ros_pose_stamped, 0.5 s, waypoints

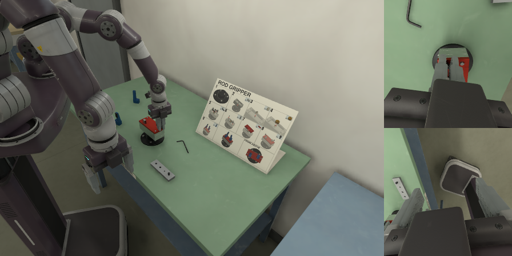R 308 -338 1086, 0 0 -100, -84 -54 0, 94. L 487 89 907, 0 0 -100, -96 -28 0, 8. Base. Camera 401 -806 1602, 20 76 -62, 97 -23 3
right_pose: {position: {x: 0.3078, y: -0.3385, z: 1.0856}, orientation: {x: -0.878, y: 0.479, z: 0.002, w: 0.000}}
right_gripper: {position: 0.0940}
left_pose: {position: {x: 0.4874, y: 0.0885, z: 0.9068}, orientation: {x: -0.802, y: 0.598, z: 0.000, w: 0.001}}
left_gripper: {position: 0.0082}
base: {forward: 0.0000, left: 0.0000, turn_left: 0.000}

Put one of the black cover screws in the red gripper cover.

right_pose: {position: {x: 0.3078, y: -0.3387, z: 1.0856}, orientation: {x: -0.878, y: 0.479, z: 0.002, w: 0.000}}
left_pose: {position: {x: 0.4822, y: 0.0874, z: 0.9067}, orientation: {x: -0.621, y: 0.783, z: -0.001, w: 0.000}}
left_gripper: {position: 0.0232}
base: {forward: 0.0000, left: -0.0001, turn_left: 0.000}
